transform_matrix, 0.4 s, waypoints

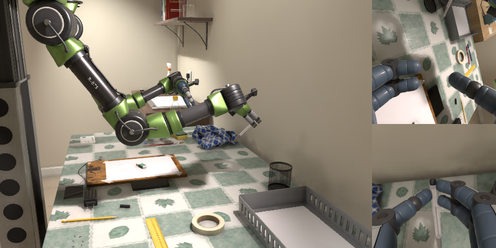R 773 -137 241, 71 30 -63, 14 -94 -30, 4, tips 0 -10 145, 12 11 146, -12 10 147. L 594 86 261, 24 -77 -60, -37 -64 67, 32, tips 0 26 129, 12 -23 130, -12 -24 130. Camera 201 -1233 552, 25 93 -26, 97 -26 0
right matrix: 0.687 0.137 0.714 0.773 -0.127 -0.944 0.304 -0.137 0.716 -0.299 -0.631 0.241; gripper: 0.004; thumb: 0.000 -0.010 0.145; index: 0.012 0.011 0.146; middle: -0.012 0.010 0.147
left matrix: 0.895 -0.372 0.245 0.594 -0.057 -0.641 -0.765 0.086 0.442 0.671 -0.595 0.261; gripper: 0.032; thumb: 0.000 0.026 0.129; index: 0.012 -0.023 0.130; middle: -0.012 -0.024 0.130

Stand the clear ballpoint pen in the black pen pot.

right matrix: 0.397 -0.085 0.914 0.863 -0.071 -0.996 -0.062 -0.259 0.915 -0.041 -0.401 0.240; gripper: 0.000; thumb: 0.000 -0.002 0.142; index: 0.012 0.005 0.144; middle: -0.012 0.003 0.144
left matrix: 0.895 -0.372 0.244 0.594 -0.057 -0.640 -0.766 0.085 0.441 0.672 -0.595 0.261; thumb: 0.000 0.025 0.129
